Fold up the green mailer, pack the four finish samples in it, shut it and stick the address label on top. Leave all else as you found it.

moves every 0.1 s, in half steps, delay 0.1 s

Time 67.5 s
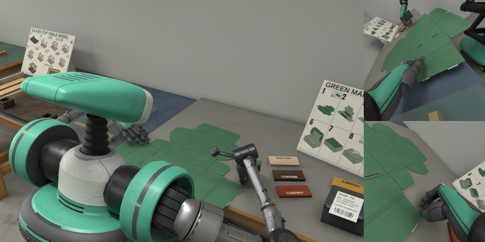C528 R555704508501600506532494594003t515537625i524556625m506556625r490540566l478539560e558675400 L439711585501600500411501546029t556396574i527358599m504346601r483355597l460377585e373668531

L523502459500496502500i500497495e473496489
L521500461500496502500i500498496m501501501
Rt501497500 L521502461i500499497
L521502461500498500500
L520502463500496500500i500502501
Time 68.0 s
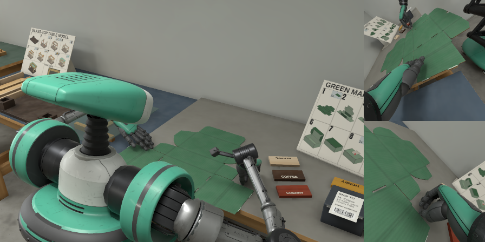C528 R555705508501600506532494594004t515537624i524556625m506556625r490540566l478539560e558676400 L445711575501600500410501543029t556396574i527358599m504346602r483355597l460377585e367668528

L517500470i500499498m502501501
L512500480i500498497
L506502489
Li501497495
Rt500498501 Li501497495m502500500
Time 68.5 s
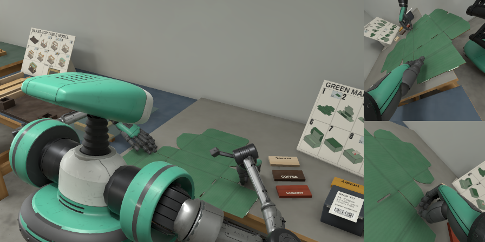C528 R555705508501600506532494594003t515537624i523555625m506556625r490540566l478539560e558676400 L448711569501600500409501541028t556396574i526359600m504347602r483355597l460377585e365668527

Li501496494
Rt500497501i500502501m500501500 Li500497496
R497492504t500497501 L495486503m502500501
R495474507t500496501i501503501m500502500 L487464508502500502500
R464464510500506500500t500494500i501507500m500505500 L481438519500498500500
R420466507498512502500t500501500i500501500m500501500 L479422527499494496500m499499499
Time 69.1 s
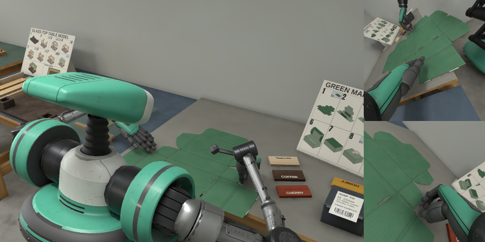C528 R552701509501600505534495594010t515534625i524559626m506558625r490540566l478539560e558676403 L445705571501600500409501540029t556396574i526358599m506346602r483355597l460377585e364665527

R382476504496514501500t500497500i500504500m500505500e488518561 L498432538496486485500m499498498
R366486504496516501500t500499500m500502500 L526456551494476475500
R359492505496516501500t500494500i500506500m500506500 L550478563492468464500
R357494504496518501500t500497500i500504500m500503500 L565488574491464460500
R361494505496516501500t500496500i500503500m500504500 L568498580490472462500
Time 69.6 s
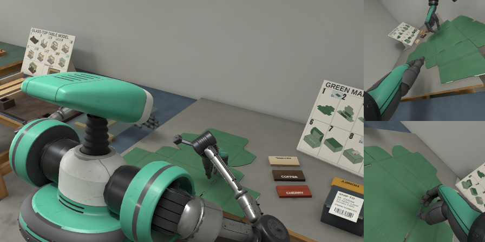C528 R519697511500600502547498588020t515529625i524565626m506564625r490540566l478539560e552683423 L454694584525597496405525519029t556396574i526358599m505346602r483355597l460377585e370667530

R366498502496516501500t500500499m500501500 L566508580493486468500
R394510500498512502500t500496500i500504500m500504500 L552516564496500477500
R429526498498508502500t500491500i500509500m500509500e465514541 L537518543500506488500
R464536496502504498500t500485500i500514500m500514500 L521512522501506494500
R487538496507502495500t500485500i500513500m500514500 L509504508
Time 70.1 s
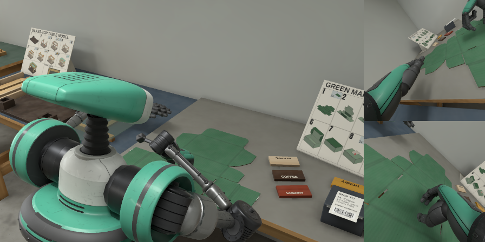C528 R495701511500600501556499583039t515520625i524574626m506574625r490540566l478539560e541688439 L466696598542591492411542515029t556396574i526358599m505346602r483355597l460377585e389670535

R495528495518500489500
R495514491530500481500 L500500500502500500500
R494508489539500476500
R494508489541500474500
R494510489539500472500i500501499
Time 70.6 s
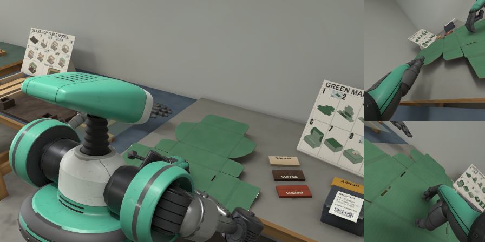C528 R494704510517595527553468578055t515512625i524582626m506583625r490540566l478539560e542690433 L466696598542591493411543516029t556396574i526358599m505346602r483355597l460377585e390670535

R493510491537500472500t501497499e508498487
R495510493532500479500e506498491 L511502494
R497508495523498486500t501496500 L527502482
R500506498513500492500 L552504468500502502500e500508498
R502504500505500495500 L570504455e507510497
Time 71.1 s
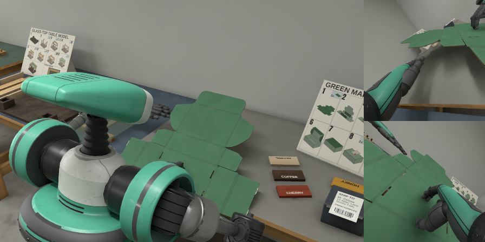C528 R493704509532581549546442567057t515511624i524583625m506583625r490540566l478539560e543690431 L472697595541591493411542516029t556396574i526358599m505346602r483355597l460377585e390671535

L584506447500504500500e515514496
L587508444500504500500
L584508447
L579506451500502500500
R504504503495500503500t500498500 L561506462
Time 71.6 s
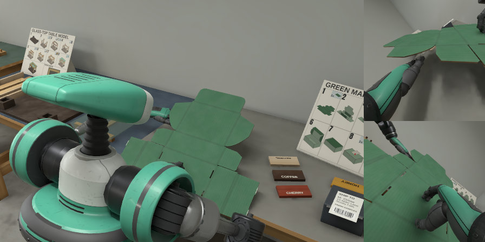C528 R493704509532581549545441567058t515511624i524583625m506583625r490540566l478539560e543690431 L493699581540591492411541518029t556396574i526358599m505346602r483355597l460377585e395675534

R503504505487500508500 L539504474
R505502507477500514500 L520502487
R507502509468500519500
R508502512463500524500e498494510
R508504512461500526500e498494514 L500498500
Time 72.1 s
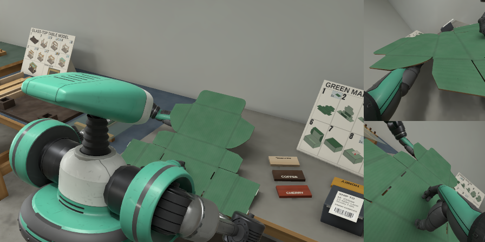C528 R494704510521592532552462577059t515509624i524583625m506583624r490540566l478539560e543690433 L499700578540591491411541518029t556396574i526358599m505346602r483355597l460377585e398676533

R509504510461500526500t500501500
R509508510459498526500t500502500i500500501
R508512512459498526500
R508514512460500524500i500499501m501500501
R507516509473502516500t500505500i500495501m500496501
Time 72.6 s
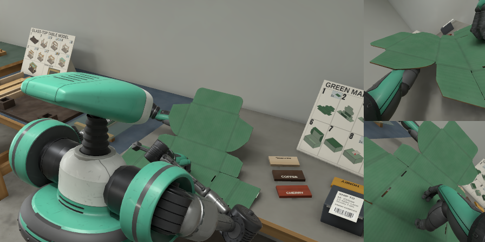C528 R495703512500600502556498583056t515510624i524582625m506582625r490540566l478539560e540689438 L499700577541591491411541518029t555396575i526358599m505346602r483355597l460377585e398676533

R503514507491504503500t500506500i500494500m500494500
R499516504512506490500t500511500i500490500m500490500
R497518506523508482500t500505500i500497500m500497500r500500499
R497520506530508477500t501516497i499492499m500493498r500500497l500500498e506500491
R499524508533508473500t503532491i499486497m500487496l501500497
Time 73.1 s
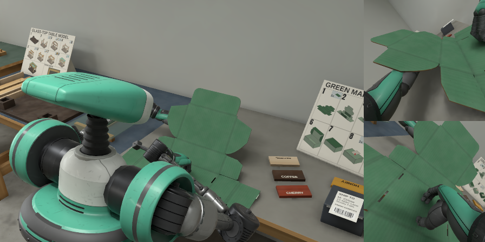C528 R495704513510598515560482578042t513516624i523572625m506573624r490540565l478539559e540689438 L499699577541591491411542519029t555396574i526358599m505346602r483355597l460377585e398676534

R506528513538506470500t506544484i499481495m500482493r500500497
R511532518540502466500t506539485i499482495m500485495r500500497l501501497
R513526516542500465500t504522491i499486496m499489497r500500497
R511512510542500465500t502510497i499491499m499492499r500500497l500500498e507496497
R509506508538502468500t501506499i499492499m500495500r500500497l500500498e504494503 L500496498502500500500
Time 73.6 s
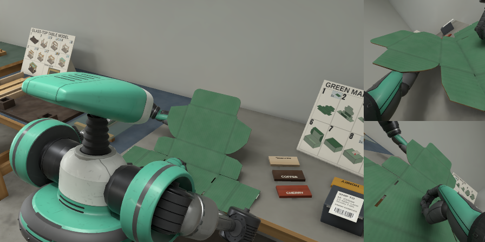C528 R497706517537580548550440562000t517552615i523557622m505554619r490540561l479540555e541689436 L499699578541591491411541518029t555396574i526358599m505346602r483355597l460377585e398676534

R507502507529500474500t502510496i498488497m500494499l500500498e498502498
R505502505517500485500t501506497i499491497m500499501r500501497l500501498e495508493 L500500500
Rt500502500i499493498m500501502r499501499
Rt500497502i499496499m500503503r499502499
R502504500500500500500t499492504i499499500m501506504r500501501l500500501
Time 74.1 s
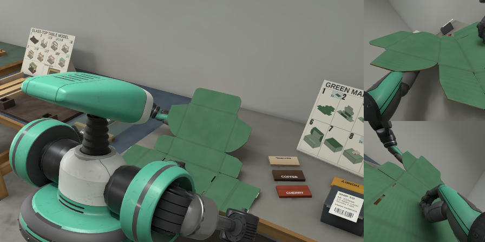C528 R498705518546567558542426552000t517550617i523557624m505552619r490541558l479541552e540690436 L499699577540591492411541519029t555396574i526358599m505346602r483355597l460377585e398676534

Rt499488505i500501500m501508504r500500502
Rt498486506i500503501m501508504r500500503l500499502
Rt499490505i500498501m500501502r500499503l501499502
Rt499492504i500497500m500497500l501499502
R504508501t499494503i500495499r500500501
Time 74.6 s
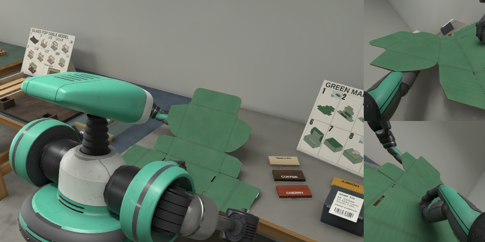C528 R498704518546566559542425551000t517548619i523558625m506558624r490541561l479540555e541690436 L499699577540591492411541519029t555396574i526358599m505346602r483355597l460377585e398676533

Rt499496503i500495499m500496499l500500501
Rt499497502i499495499
Rt499498501i499494498m500496499l500501500
Rt500500501i499493498m500495499 L498496498500502502500
Rt500501500m500495498r500500499l500500499 L490484488502512511500
Rt499498502i499495499m500497499 L480468472507524519500
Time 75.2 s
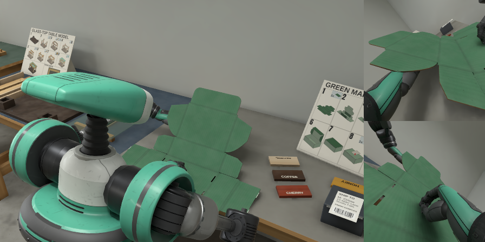C528 R498705518546566559542425551000t517550619i524556625m506555624r490541561l478540556e541690436 L498698576537592491410538522029t555396574i526358599m505346602r483355597l460377585e398675534

Rt499492503i499498499m499500500 L466456452510534526500
Rl501500500 L453456431509540530500
Rr500500501l501500501 L447472418506536525500e468478507
Rm500499500 L446494414497528518500e454494498
Rt499494503i499496499m500498499 L447518416483518515500t504501499
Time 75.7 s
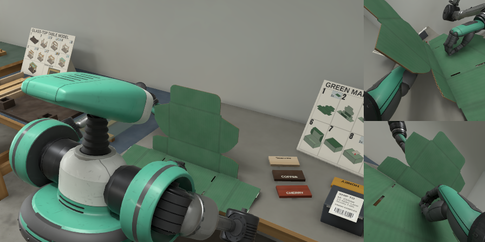C528 R498705518546566559542425551000t517549619i523557625m506555624r490541561l479540556e541690436 L485691559515598489415518549028t552395575i526358599m505346602r483355597l460377585e392669536

Rt499495503i499495499 L451534421471512515500
Rt499496502i499495498m500497499r500500499l500500499 L459542428465506516500
Rt499498501i499494498m500497499 L466544437463502514500
Rt500501500i499494498m500496499r500500498l500501498 L474538451468500511500
Ri499493498r500501498 L480530464477500506500
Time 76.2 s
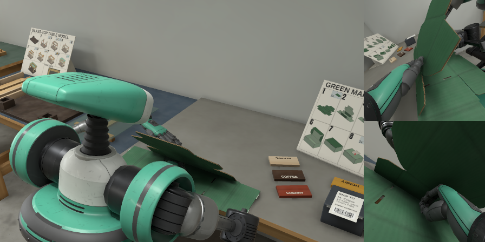C528 R498705519546567559542425552000t517548620i523556625m506553624r490541561l479540555e541690436 L474700541501592462415521548029t554395573i525358599m505346602r483355597l460377585e384675532

Rt499491503i500499500m501501501r500499505l500499505 L489518480487500504500t502501501i501498498
Rt498490504i500501500m501503501r500499503l500499503 Li503499498
L498502498t500500501i503499498
Rt498490504m500504501r500500502l500500502 Li503500498
Rt498488504i500499500 Lt500500501i503499498
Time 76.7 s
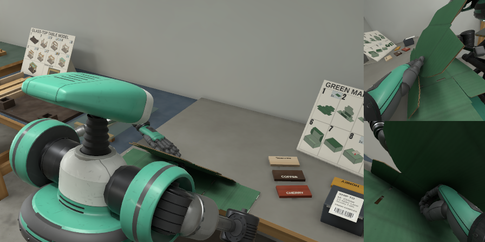C528 R498705518546567559542425552000t517546622i524557626m506554625r490540563l478539558e541690436 L473702538500590456414523546029t556396574i525357598m505346602r483355597l460377585e383676531

Rt497486504m500504501 Lt501501501i503499497
Rt497484504m500504501r500500501 Li503499497
Rt497482504 Lt501501501i504499497
Rt497481505m500505502 Li504499496
Rt497480505 L502500502i504499495
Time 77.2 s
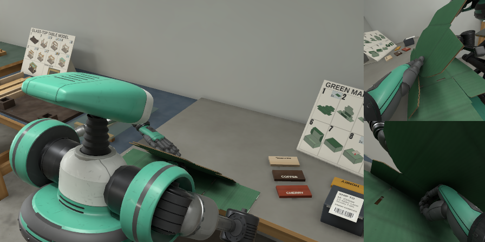C528 R498705518546566559542425551000t516545622i524556626m506554625r490540566l478539560e541690436 L473702538500590456414523546030t555395574i527356596m505346602r483355597l460377585e383676531

Rt496479505 L510488516513502496500i503500497
Rt496478505 L522472536526502492500t501502502i501500498
R502508500t496477504m501502500 L538456563537500488500i498498500e529470521
Rt496477504m500498499 L551448584541498483500
Rt496476503m500497499 L555456594538490480500i498500502
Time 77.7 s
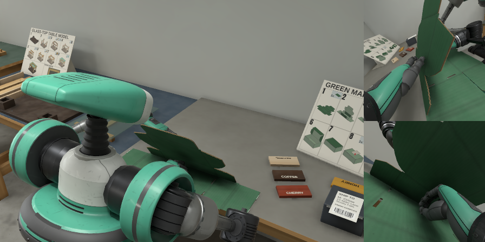C528 R498704519546566559542425551000t516542624i524556626m507559626r490540566l478539560e541690436 L480695551508597476416519551032t555397575i528354593m505346602r483355597l460377585e389671535

Rt496475503 L557474597526482478500t500500501i499503504
L550502598510472475500t502500500
Rt496474504 L537524595498464473500t500499499
L499534589494464477500
Rt495473504 L462526583495468479500
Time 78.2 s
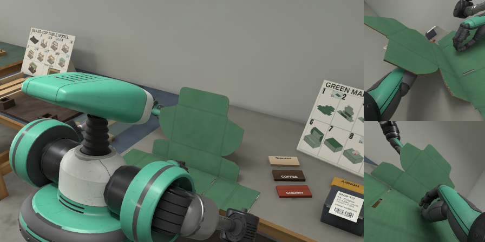C528 R498704519546566559542425551000t516541623i524556626m506556626r490540566l478539560e541690436 L491695575531594488411533531030t556397575i527357597m505346602r483355597l460377585e396672535

L424514576498476486500t501500499e451502492
Rt495472503 L401504569499484492500
L399496560499488496500t499500500
Rt496472503 L412498550498492498500
L439496538500494500500
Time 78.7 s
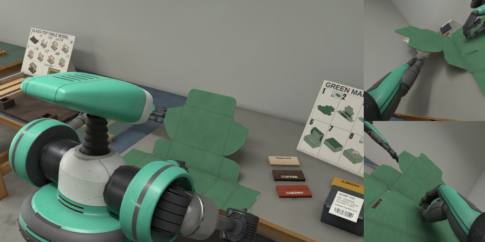C528 R498704519546566560542425551001t515540623i524556626m506556626r490540566l478539560e541690436 L469696592540591492410541517030t556396574i527357597m505346602r483355597l460377585e385672534

Rt496471503 L463498524500496500500
L484498510
L495500503
hold
hold
hold
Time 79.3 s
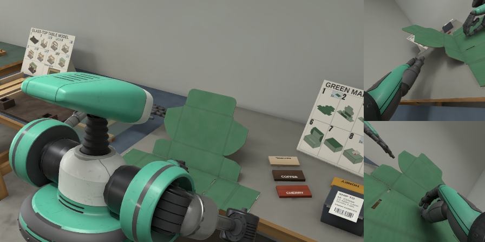C528 R498704519546566560542425551001t516539623i524556626m506556626r490540566l478539560e541689436 L464696595540591493410541516030t555396574i527357597m505346602r483355597l460377585e384671534

Rt495471504
hold
Le507512497
Le515520494
Le519524493
L498500498e517524493
R498504498492496501500 L484504477500502500500e493532483
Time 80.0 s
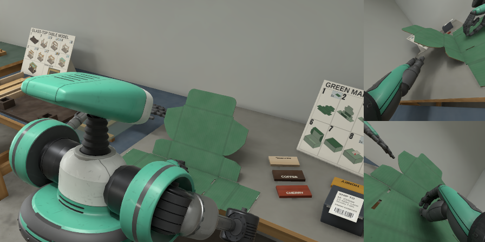C528 R498704519546566560542425550001t515540624i524556626m506556626r490540566l478539560e541690436 L464696595541591493410541516030t555396574i527357597m505346602r483355597l460377585e387675533

R496490497486490502500 L468506452500504500500e456534470
R500484502466470507500 L442508421500508500500
R505488509447446511500t497476501 L425508394500512500500
R508494512437434514500t499482501e565448440 L422506385500512500500
R509498510437432516500t500487500e542472444 L427508390498512502500
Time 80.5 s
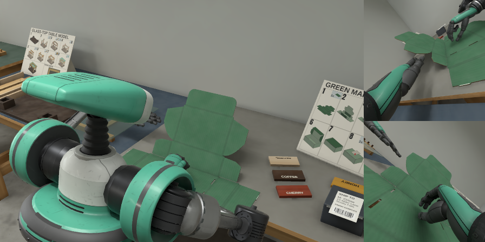C528 R498701520528582550528444578016t512525627i524556626m506556626r490540566l478539560e551681429 L451698577540591492411541521030t555396574i527357597m505346602r483355597l460377585e366682519

R506502511438428516500t501493500e519494459 L429512393496514499500
R508500513444422517500t501499500e501506482 L429518391496514497500
R508498513459414517500t501504500e496506497 L428524384496514497500e440520399
R508496512478404523500t502515499e502496502 L429534379495514495500e458536385
R510496512494400525500t502516498e500492512 L432546377493514493500e472538376
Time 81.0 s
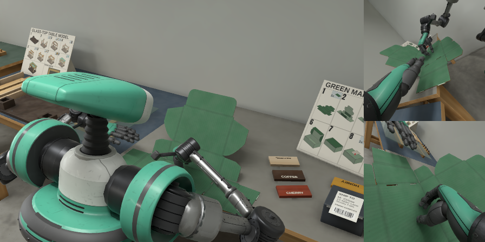C528 R498702521495599511470487595019t513521627i524556626m506556626r490540566l478539560e553680425 L432702549540591487415542530030t555396574i527357597m505346602r483355597l460377585e348686495

R514494514504406527500t502513498e489498531 L438554376493514491500e483530369
R510500512506420523500e481506541 L449562380494512489500e484514376
R505512507507446517500t500503499e480510533 L462572390494510489500e490502391
R502520502505472509500 L481582406493510493500
R500520500t500501500 L504590426495506495500
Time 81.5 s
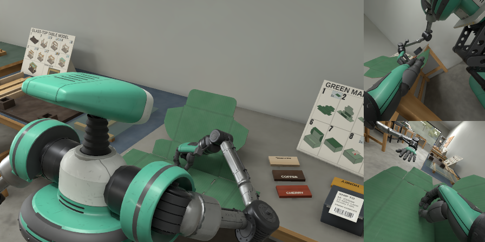C528 R500703523472596502421476556004t515537624i524556626m506556626r490540566l478539560e549681432 L419717519547586480422551536030t555396574i527357597m505346602r483355597l460377585e344690465

R500518500 L528586440496504497500
R500516502498500500500 L553570448
R498516502t499498501 L574548448
Rt498497501 L589524442
Rt498496501 L596504437
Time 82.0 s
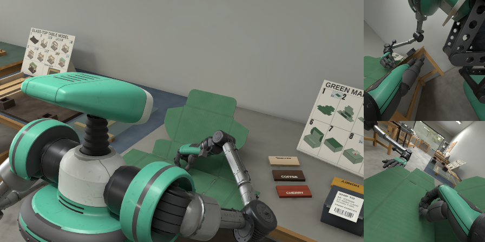C528 R500704523472596502419475554001t517540624i524556626m506556626r490540566l478539560e549681432 L430735503547585477424553537030t555396574i527357597m505346602r483355597l460377585e349694457

Rt497495501 L595492439498500500500
L586482446496500499500
L568468455493500503500
Rt497494502 L546450467493502505500
L525436486493506507500
